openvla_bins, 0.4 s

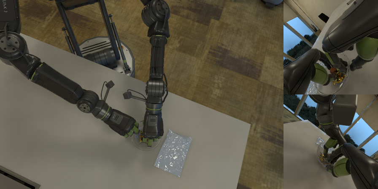R -32 141 827, 35 52 78, 81 25 -53, 1, tips 15 38 124, 24 53 126, 6 54 125, -10 42 58, -22 41 52. L 22 178 829, -4 61 79, 4 -79 61, 14, tips 15 -30 124, 23 -58 126, 6 -60 125, -10 -41 60, -21 -40 54. Camera 1621, 3 -37 -93

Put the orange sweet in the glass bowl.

128 128 128 128 128 128 0 128 128 128 128 128 128 128 128 128 128 128 128 128 128 128 128 127 128 128 128 128 0 127 129 129 128 128 128 128 128 128 128 128 128 128 128 128
